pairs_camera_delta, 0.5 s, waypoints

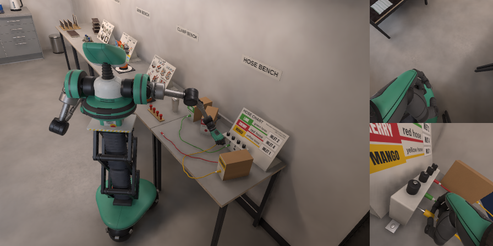R 274 164 1877, 13 77 62, 62 42 -66, 2, tips 19 34 106, 18 57 108, 7 45 63, -10 43 56, -22 42 51. L -756 -95 1959, 43 41 80, 84 -51 -19, 14, tips 17 -27 107, 17 -67 108, 7 -44 74, -10 -40 66, -22 -39 59. Base. Camera 1259, 6 -81 -59

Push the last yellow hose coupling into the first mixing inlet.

R: position x=+18 y=-7 z=+12 grip=-2 thumb thumb_x=+1 thumb_y=+15 thumb_z=-8 index index_x=+4 index_y=-16 index_z=-11 middle middle_x=+0 middle_y=+0 middle_z=+0 ring ring_x=+0 ring_y=+0 ring_z=+0 little little_x=+1 little_y=+0 little_z=+0 | L: position x=+0 y=+0 z=+0 grip=-1 index index_x=+0 index_y=+1 index_z=+0 middle middle_x=+0 middle_y=+0 middle_z=-1 ring ring_x=+0 ring_y=+0 ring_z=+0 little little_x=+1 little_y=-1 little_z=-1 | base forward=+0 left=+0 turn_left=+0.0
